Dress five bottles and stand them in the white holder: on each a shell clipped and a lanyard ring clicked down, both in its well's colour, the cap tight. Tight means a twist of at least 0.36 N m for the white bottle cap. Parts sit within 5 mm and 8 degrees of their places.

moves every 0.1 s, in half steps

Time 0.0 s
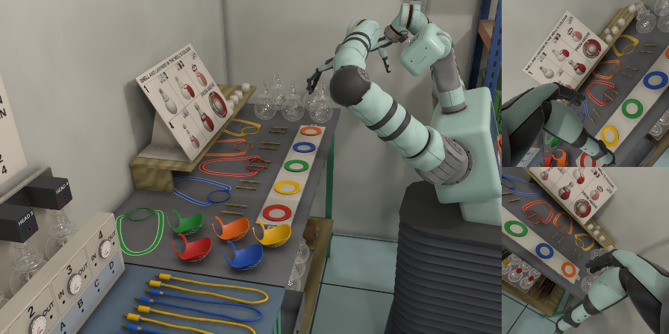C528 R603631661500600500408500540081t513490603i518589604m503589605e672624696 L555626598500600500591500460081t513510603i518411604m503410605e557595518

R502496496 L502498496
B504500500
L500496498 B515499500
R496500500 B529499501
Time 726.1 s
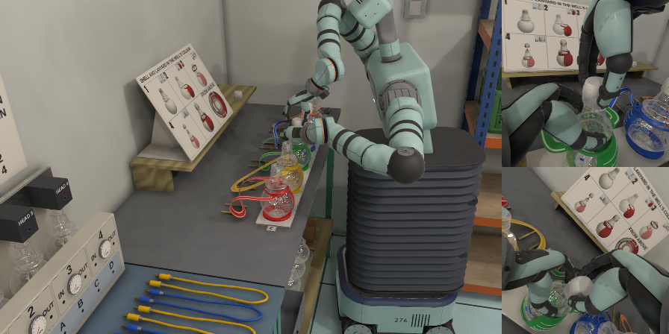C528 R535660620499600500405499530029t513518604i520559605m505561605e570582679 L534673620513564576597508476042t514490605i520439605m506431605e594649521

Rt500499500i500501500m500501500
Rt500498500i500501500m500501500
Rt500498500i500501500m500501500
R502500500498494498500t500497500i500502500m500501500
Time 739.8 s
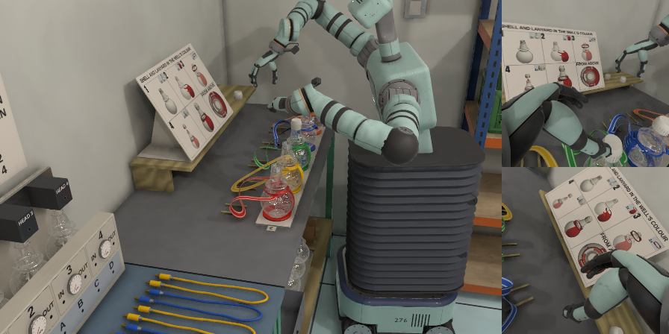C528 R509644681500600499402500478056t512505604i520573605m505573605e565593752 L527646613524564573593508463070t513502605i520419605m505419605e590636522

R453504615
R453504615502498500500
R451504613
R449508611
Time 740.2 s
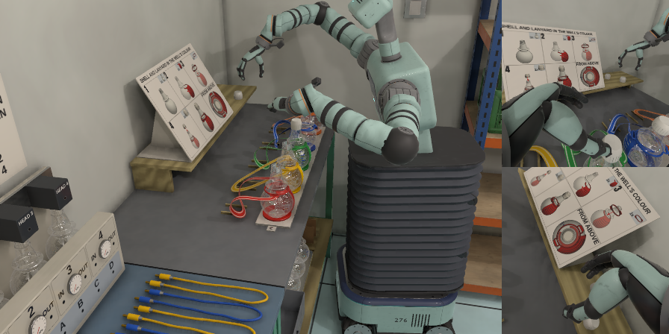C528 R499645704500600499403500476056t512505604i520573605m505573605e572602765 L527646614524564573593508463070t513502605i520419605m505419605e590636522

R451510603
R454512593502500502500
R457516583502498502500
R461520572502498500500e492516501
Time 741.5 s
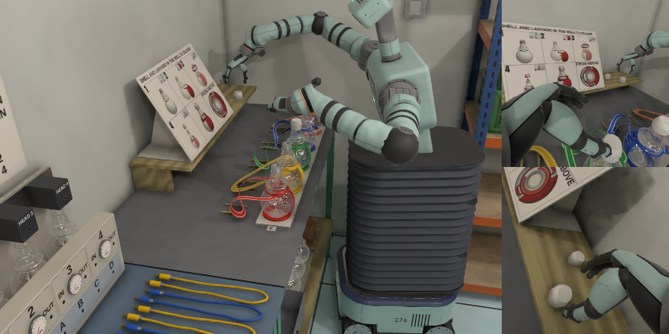C528 R483660733501600500403501476056t512505604i520573605m505573605e572613771 L527646614524564573593508463070t513502605i520419605m505419605e590636522

hold
hold
R504496498
hold
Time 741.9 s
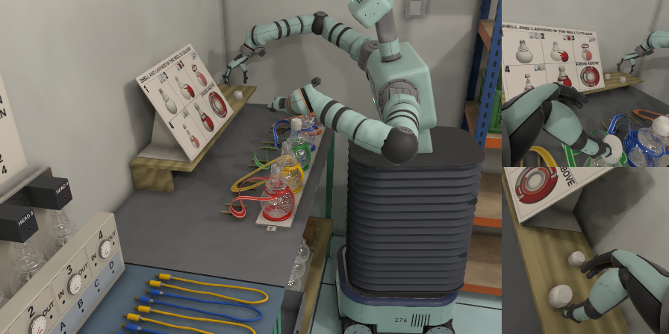C528 R483660733501600500403501476056t512505604i520573605m505573605e572613771 L526646614524564573593508463070t513502605i520419605m505419605e589636522

hold
hold
R502518500
R502540500
R504544500
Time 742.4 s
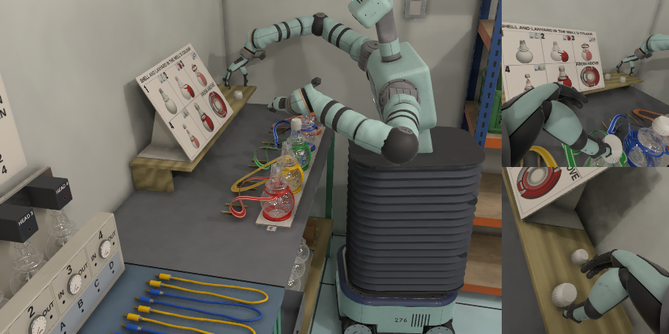C528 R483665733501600501403501476056t512505604i520573605m505573605e572614771 L526646614524564573593508463070t513502605i520419605m505419605e589636522

R504536500
R502526500
R502518500
hold
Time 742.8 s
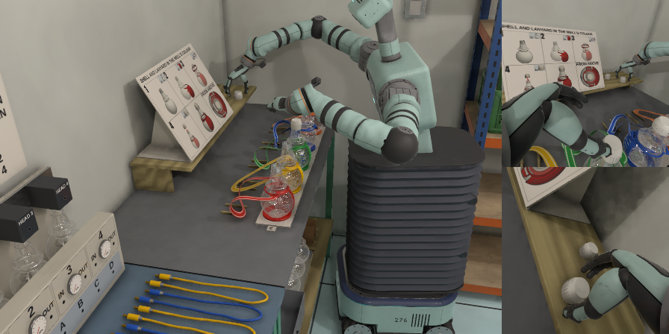C528 R483672733501600501403501476056t512505604i520573605m505573605e571617772 L526646614524564573593508463070t513502605i520419605m505419605e589636522

R504500500
hold
hold
R502496500t500505500i500497500m500497500
Rt500507500i500495500m500495500
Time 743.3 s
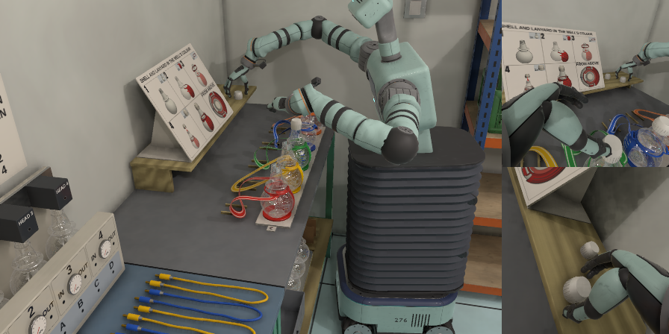C528 R483672733501600500403501476055t512505604i520573605m505573605e571617772 L526646614524564573593508463070t513502605i520419605m505419605e589636522

hold
Rt500506500i500495500m500495500
Ri500495500m500495500
Rt500504500i500495500m500495500
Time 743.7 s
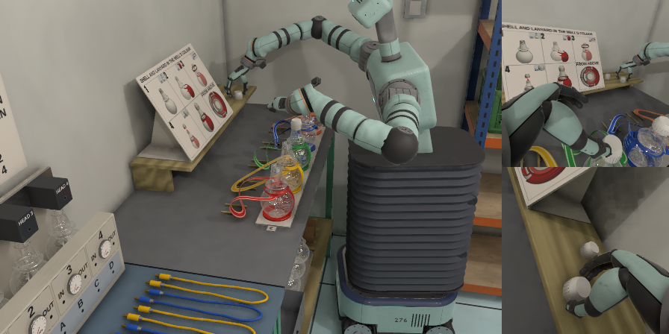C528 R483672733501600500403501476042t512512604i520567605m505567605e571617772 L526646614524564573593508463070t513502605i520419605m505419605e589636522

Rt500504500i500495500m500495500
Rt500504500i500495500m500495500
Rt500504500i500495500m500495500
Ri500495500m500495500
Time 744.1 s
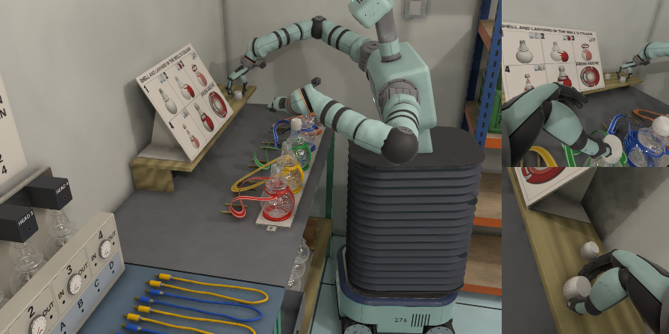C528 R483672733501600500403501476033t512516604i520561605m505561605e571617772 L526646614524564573593508463070t513502605i520419605m505419605e589636522

Rt501500500i500499500m500499500
Rt501508499i499497499m500497499
Rt501517496i499493498m500494497
Rt501521495i499491498m500491497
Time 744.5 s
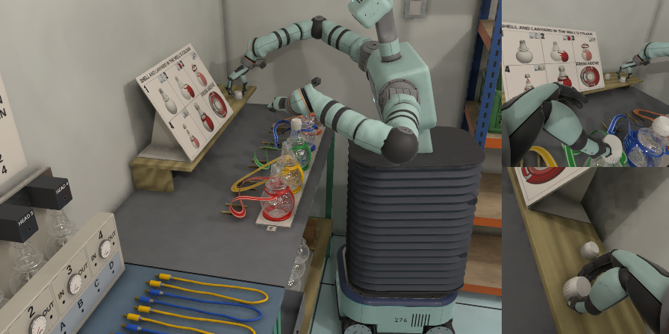C528 R483672733501600500403501476030t513517604i520560605m505560605e571617772 L526646614524564573593508463070t513502605i520419605m505419605e589636522

Ri499491498m500491497
Rt501520495i499489498m500490497
hold
R502492500
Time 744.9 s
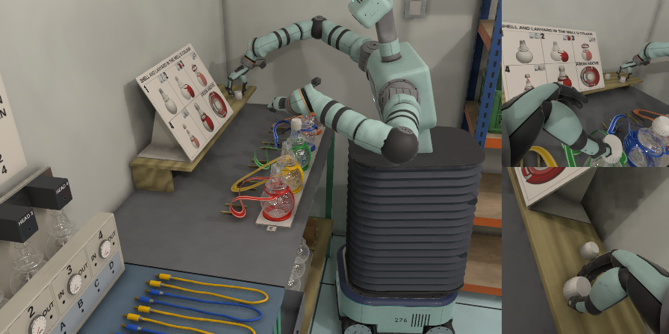C528 R483672733501600500403501476029t512518604i521559605m505560605e571617772 L526646614524564573593508463070t513502605i520419605m505419605e589636522

R502462500t502520495m500490497
R504430494500498500500
R522422465502484502500
R540432432506470504500
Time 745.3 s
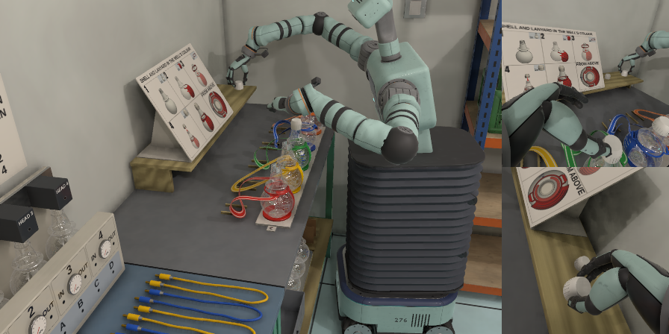C528 R486659727499600502405500468029t512517604i521558605m505559605e573613771 L526646614524564573593508463070t513502605i520419605m505419605e589636522

R554452405506464502500e497476488
R559468389502460500500e489480483
R557472389500460498500e481484479
R553468395498460496500e476482472
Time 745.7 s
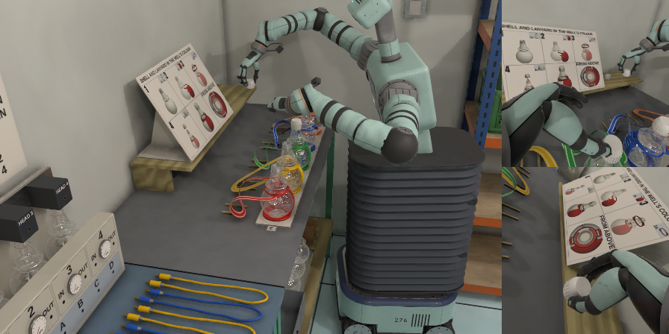C528 R498651704498600504419501442029t512517604i521558605m505559605e571608769 L526646614524564573593508463070t513502605i520419605m505419605e589636522

R550470407498462494500e474488472
R545470417496468496500
R540474430496472496500
R538480442496476498500
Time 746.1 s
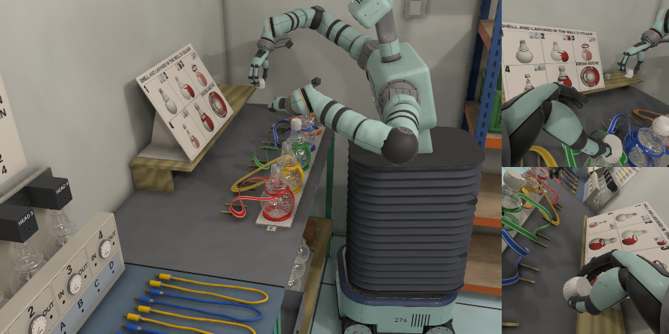C528 R507646687500600502435502424029t512517604i521558605m505559605e567605763 L526646613524564573593508463070t513502605i520419605m505419605e589636522

R535486454496482500500
R528492466498486500500
R517494481
hold
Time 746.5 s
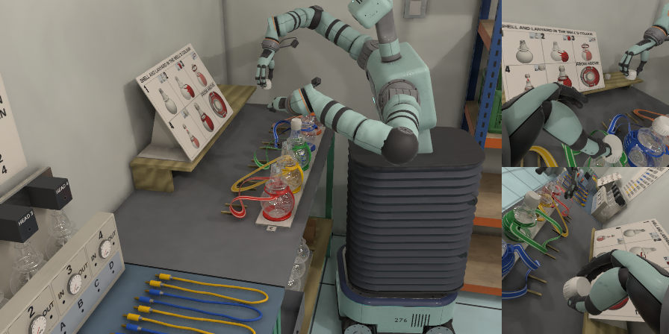C528 R512644680500600501441501419029t512517604i521558605m505559605e565605761 L526646613524564573593508463070t513502605i520419605m505419605e589636522

hold
hold
R502498502
hold
R502498502
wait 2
B500501500
B501507501
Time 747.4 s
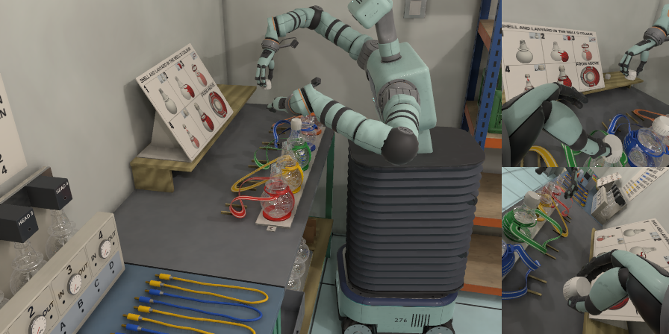C528 R512644681500600501441501419029t512517604i521558605m505559605e565605761 L526646614524564573593508463070t513502605i520419605m505419605e589636522

B502519504
B504532507
B505543509
B506552510
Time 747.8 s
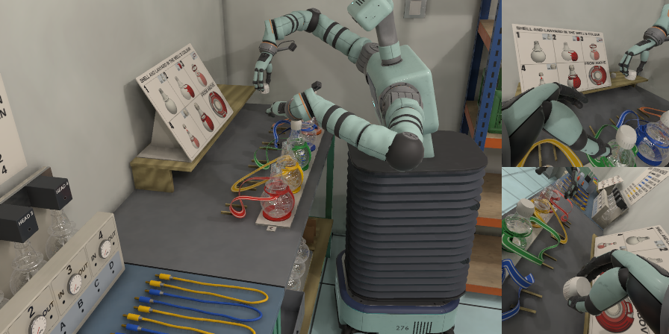C528 R509645666500600501443501418029t512517604i521558605m505559605e560605746 L525646599522564574593508465070t513502605i520419605m505419605e589636508

Rt503521494i498490497 B507558511
B507559512
B507557512
B506553510
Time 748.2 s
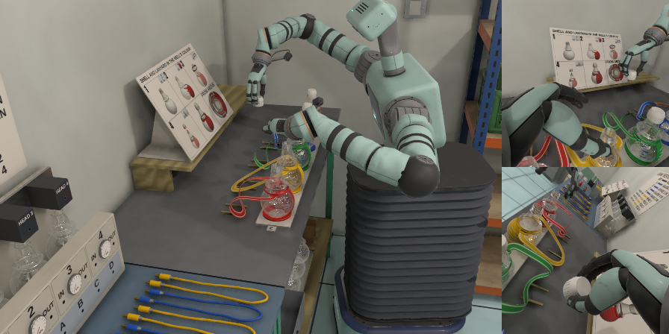C528 R503644635500600501446501416029t513518604i521559605m505559605e552605718 L521646568520564575595508468070t513502605i520419605m505419605e589636481

B505546509
B504535507
B503522505
B501509502
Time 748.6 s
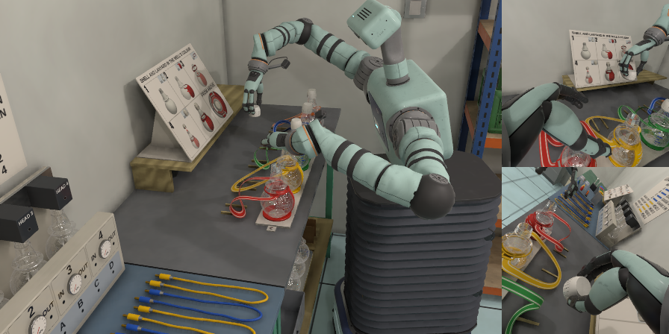C528 R501644615500600502448501415029t514518604i521559605m505559605e548605701 L520646549518563575595508470070t513502605i520419605m505419605e590635464

hold
hold
hold
hold
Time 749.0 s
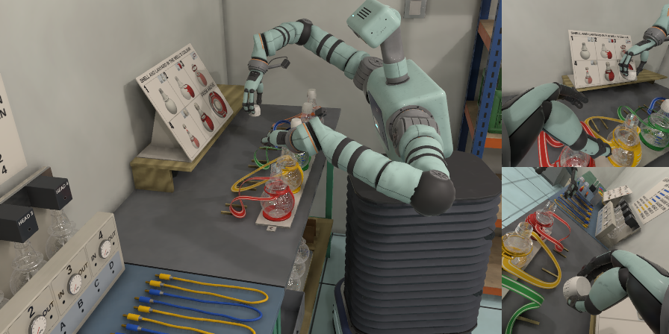C528 R501644617500600501448501415029t514518604i521559605m505559605e547605700 L520646551518564575595508470070t513502605i520419605m505419605e590636464

hold
hold
hold
Rt501520494
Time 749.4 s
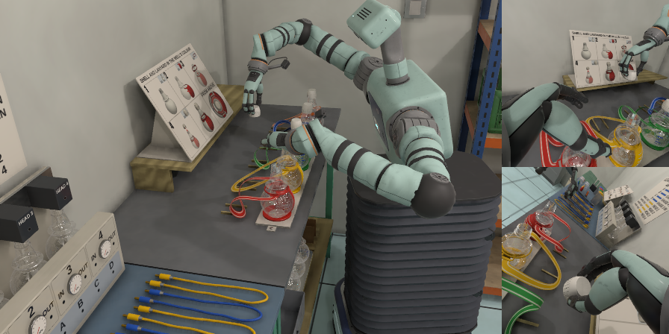C528 R501644616500600501448501415029t514518604i521559605m505559605e547605700 L520646550518564575595508470070t513502605i520419605m505419605e590636464

hold
R504496500500498500500 L504498504m500501500
R508496495498482504500 L505502520500498500500t500494501i500503501m500504501
R515494489497466510500 L505506540500496500500t500499500i500501500m500501500
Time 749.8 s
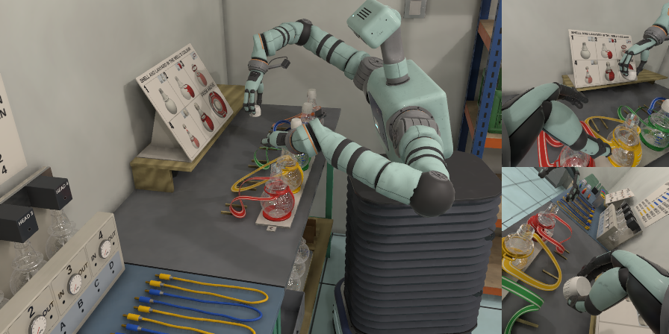C528 R501644616500600501450501413029t513518604i521559605m505559605e547606700 L520646551518564575595508471070t513502605i520419605m505419605e589634464

R528492476497454514500 L507510549500494502500t500493500i499504500m500504500
R543490461495446516500 L509510549500494502500t500502500i500499500m500499500
R557486447495442520500 L507510545500494502500t500502500i500499500
R564484440495440522500 L507514543
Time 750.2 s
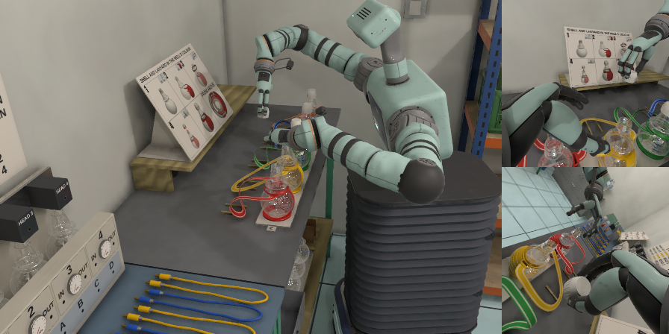C528 R509642607487599495491494401029t513518604i521559605m505559605e544610699 L521650563514564575596508475066t513499605i520421606m505421605e584629466

R566484440495440522500 L507518541500496500500
R564486444495440522500e474512466 L506524538500498500500
R555490453495442520500 L504530536
R546498463497446518500 L504534532
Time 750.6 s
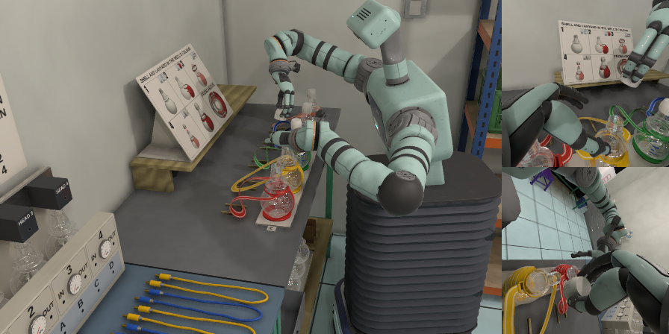C528 R522640594475595482537493408029t513518604i521559605m505559605e538612692 L522656571513564576597508476067t513500605i520421606m505420605e575638468

R536508476497450516500 L504538524
R525520486497456514500t500520495 L505538516
R514532493497466512500 L503524510
R506540498498478508500
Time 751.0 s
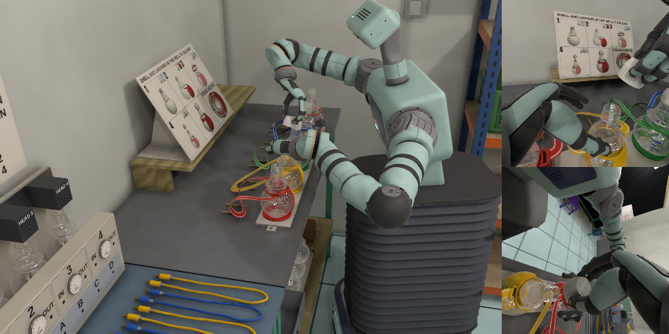C528 R528643589473592473564497424029t513518604i521559605m505559605e534620687 L522663575513564576597508476067t513500605i520421606m505420605e571647470

R504542500500488502500
R504538502500496500500
R502522502
hold
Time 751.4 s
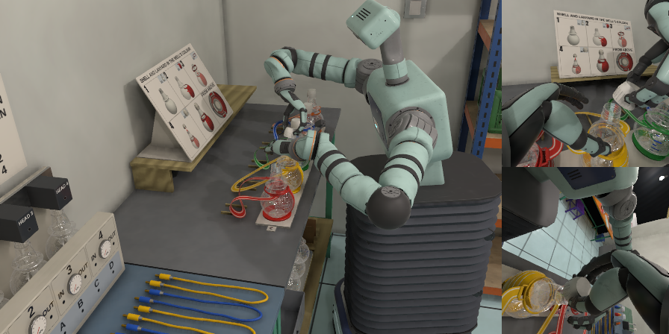C528 R528653589473591470570497429029t512518604i521558605m505559605e533626687 L522664575513564576597508476067t513500605i520421606m505420605e571647470

hold
hold
hold
R502506502
R500514500
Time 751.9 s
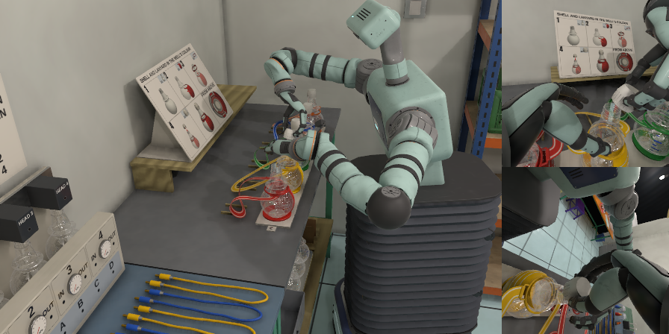C528 R528654589473591470570497429029t512518604i521558605m505559605e533626687 L522664575513564576597508476067t513500605i520421606m505420605e571647470

R496512496
R491504489 L504498502
R489498487 L503504508
R491496487 L505510514
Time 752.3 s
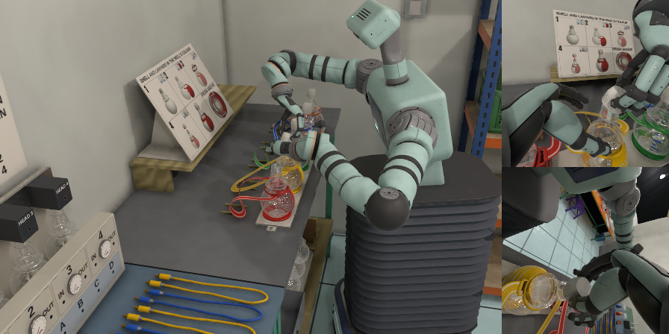C528 R525655587473592470570497429029t512518604i521558605m505559605e532628685 L522665576513564576597508476067t513500605i520421606m505420605e570648470

R495498492 L505512516
R496498498502500500500 L505514516
R498498498511500491500 L505514518
R496498496521500481500t503520494 L505512518
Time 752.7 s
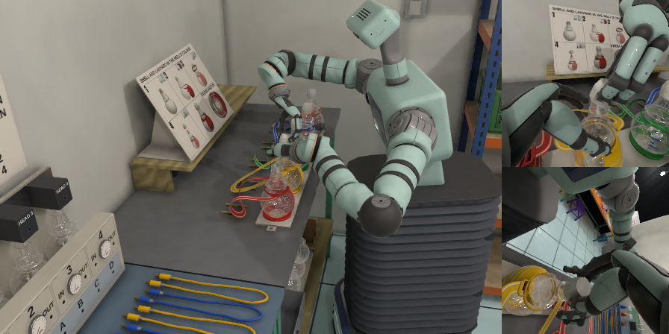C528 R524656585478594476570498429029t512518604i521558605m505560605e530627682 L523668580513564576597508476067t513500605i520421606m505420605e568654473

R494498494525502478500 L505512516
R497498492526502476500 L507514516
R498500494526500476500 L507514516
R498500498523500479500 L505512516
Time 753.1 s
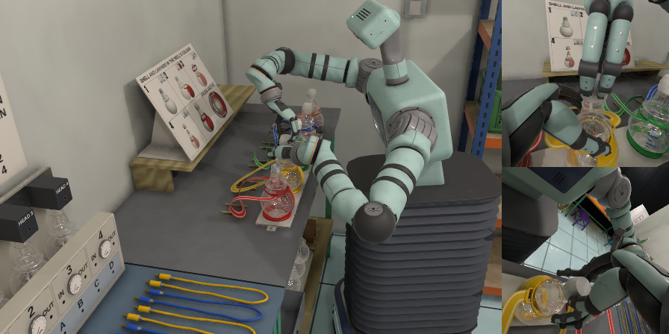C528 R523656584496600496570499428028t513518604i521558605m505559605e528622671 L524672583513564576597508476067t513500605i520421606m505420605e566659476

R504500504515500487500e499486478 L503506510
R509502509 L504500504
hold
hold
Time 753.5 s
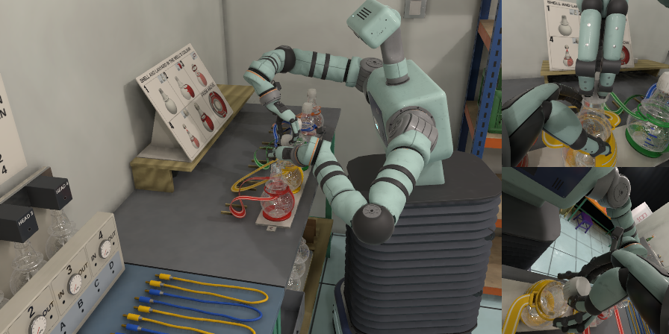C528 R524657585500600500570500428028t513518604i521558605m505559605e528620669 L524673584513564576597508476067t513500605i520421606m505420605e565661477

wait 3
L502496502
Lt500500499i500502500m500503500
Rt501521494 Lt500497500i500504500m500505500
R502500502
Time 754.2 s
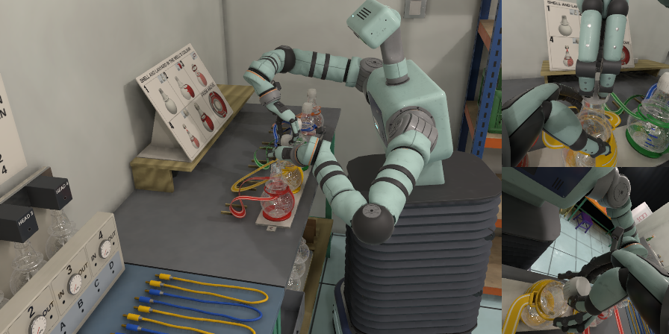C528 R524657585500600500570500428028t513518604i521558605m505559605e528620669 L524673584513564576597508476065t513500605i520422606m505423605e565661477

R502502502 Lt500495500i500504500m500505500
R502502502 Li500504500m500505500
R502502502 Li500504500m500505500
R504502502 Lt500502500i500504500m500500499
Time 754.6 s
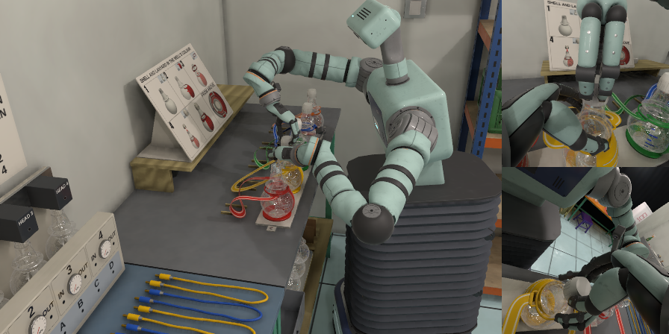C528 R524658585500600500570500428028t513518604i521558605m505560605e528621669 L524673584513564576597508476057t513496605i520427606m505426605e565661477

R502502502 Li500504500m500499500
R502502502500506500500 Li500504500
R502504502502540500500 Li500504500
R502504502502578500500 Li500504500
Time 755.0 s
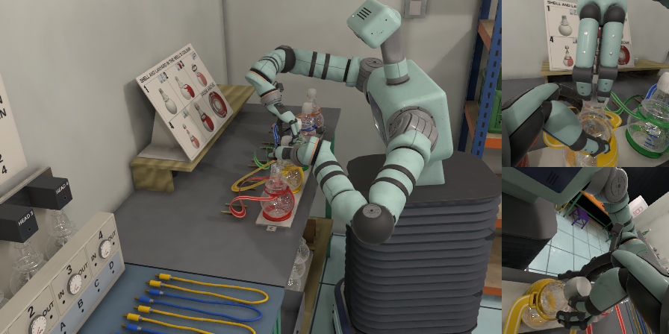C528 R525658585500600501560500420028t512518604i521558605m505560605e529620672 L524673584513564576597508476057t513498605i520432606m505426605e565661477

R504504502500594502500 Li500505500
R504504502498596502500e532434540 Li500505500
R502504500498596500500 Li500506500
R502502500498596500500 Lt500501500i500506500
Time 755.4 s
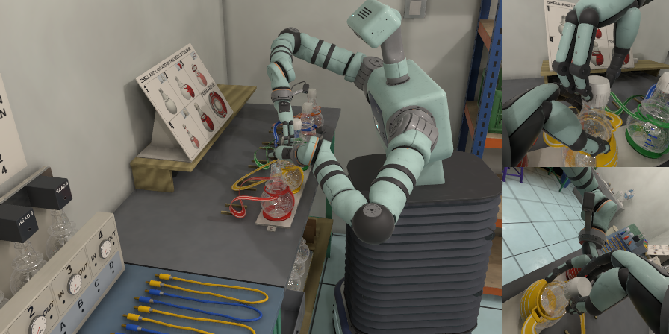C528 R525658585500600501491501400028t511518604i521558605m505560605e536605680 L524673584513564576597509476055t513498605i520437606m505426605e565661477

R504502498498596500500 Lt500493500i500504499m500504499
R504504498500596500500 Lt500484500i499507498m500508499
R502504498500596500500 Lt501477498i498510497m500511498
R500502498500596502500
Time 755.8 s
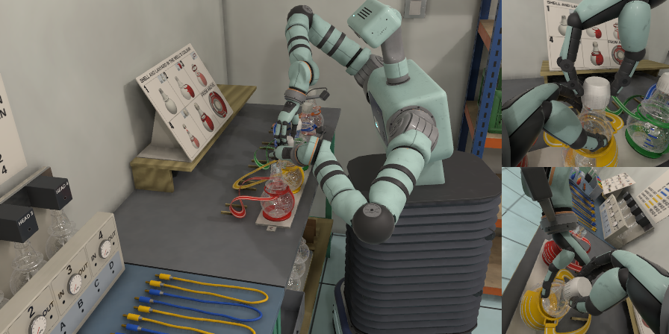C528 R525659585501600500427501432028t511518604i521558605m505560605e544586670 L524673584513564576597508476043t514491605i520439605m506430605e565661477

R500502498500596502500t504521495m500489497 Lt500479496i499514497m499511498
R500502498500598502500
R500502500502598502500e539468392
R500504500502590502500t505522494
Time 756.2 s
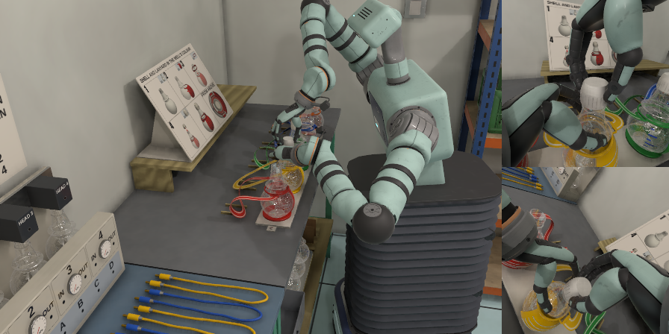C528 R525659584501600500400501499028t512518604i521558605m506560605e553575648 L524673584513564576597508476042t514491605i520441605m505432605e565661477

R502504500502556502500
hold
hold
hold
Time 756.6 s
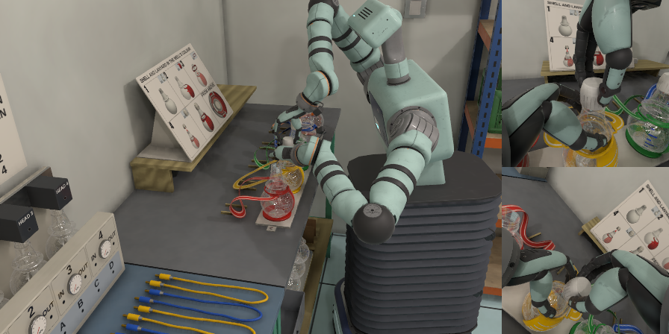C528 R525659584500600500403500524028t512518604i521558605m506560605e557573640 L524673584513564576597508476042t514491605i520442605m505432604e565661477

hold
R502498500
hold
hold
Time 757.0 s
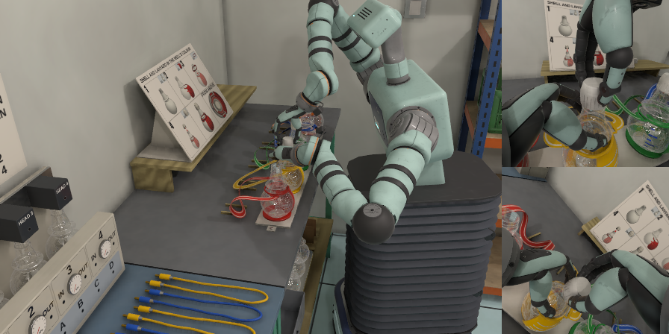C528 R525658584500600501403500523028t512518604i521558605m506560605e557573640 L524673584513564576597508476042t514491605i520442605m505432605e565661477

hold
R502498502
hold
hold
hold
R502498502
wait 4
R502500500500498500500t502512497i499495499m499494498
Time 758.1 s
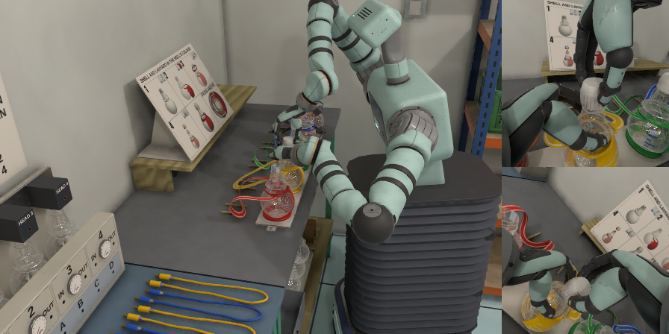C528 R525658584500600501403500523028t513518604i521558605m506559605e557573640 L524673584513564576597508476042t514491605i520442605m505432605e565661477

R502504500t500501500i500499500m500499500
R502504502498498500500t500499500i500501500m500501500
Rt500499500i500502500m501502500
Rt500499500i500502500m500502500
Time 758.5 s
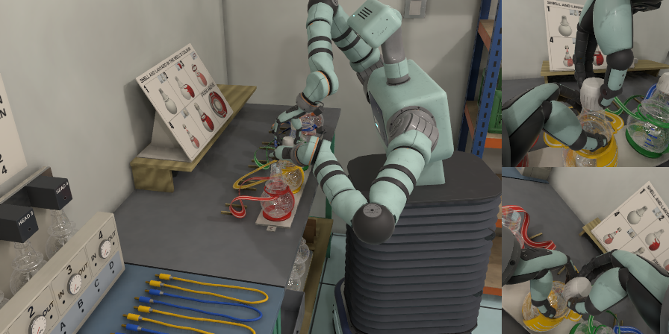C528 R525659584500600500402500522032t512516604i521560605m506561605e557573641 L524673584513564576597509476042t514491605i520442605m505432604e565661477

R500500502500494500500t500498500i500503500m500503500
R500498504500468500500t500493500i500508500m500508500
R502498506500438500500t500492500
R502498506500422500500t500495500i499506500m500505500
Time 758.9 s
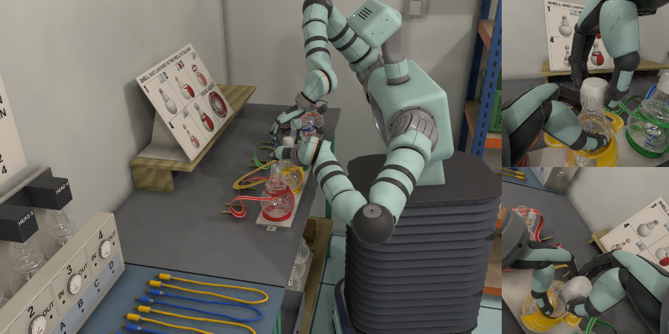C528 R525659584500600500400500497044t512510604i521566605m506568606e552575649 L524673584513564576597509476042t514491605i520442605m505432604e565661477

R502498504500418500500t500499500
R502498502500418500500
R502498502500418498500
R502498502498418498500
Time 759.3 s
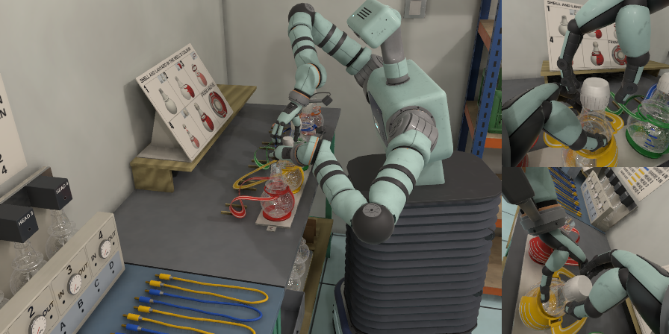C528 R525659585500600501421501438047t512509604i520569605m506569605e543587668 L524673584513564576597508476042t514491605i520442605m505432604e565661477

R500498502498418500500
R500498502498416500500
R502498502498416498500
R502498500500418498500
